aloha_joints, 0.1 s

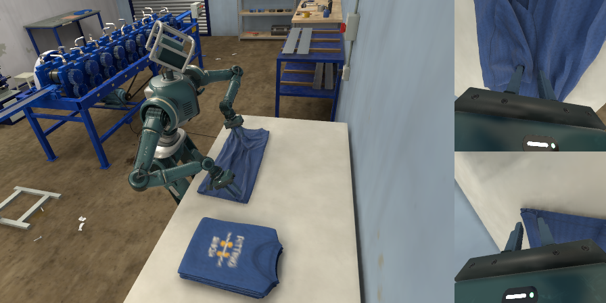R joints -3 60 -19 125 -154 61 -44, 438 -320 843, 64 0 -77, -77 0 -64, 30. L joints 78 53 -111 139 -141 77 6, 335 172 848, 37 -1 -93, -93 0 -37, 31. Torso joints 396. Base. Camera 737 -1296 1817, -26 77 -58, 96 27 -7
[1.366, 0.922, -1.944, 2.428, -2.462, 1.340, 0.110, 0.28, -0.046, 1.055, -0.332, 2.179, -2.680, 1.067, -0.765, 0.28, 0.396, 0.000, 0.000, 0.000]

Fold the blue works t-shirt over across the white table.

[1.377, 0.920, -1.932, 2.422, -2.364, 1.339, 0.081, 0.28, -0.043, 1.086, -0.331, 2.203, -2.614, 1.119, -0.767, 0.28, 0.396, 0.000, 0.000, 0.000]
